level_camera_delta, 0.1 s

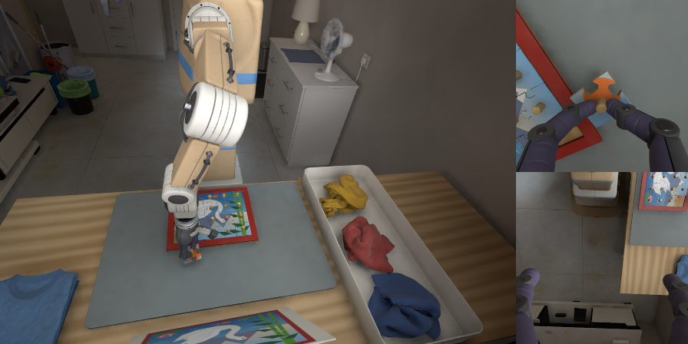R -390 189 858, 0 100 0, 19 0 -98, 126, tips 0 -74 146, 0 74 147. L -130 727 419, 0 100 0, -25 0 -97, 7, tips 0 11 146, 0 -12 147. Base. Camera 805, 7 68 73, 100 -10 0

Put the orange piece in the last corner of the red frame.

R500500500500500500500 L494501510500481500493t500492497i500513494 B500500500
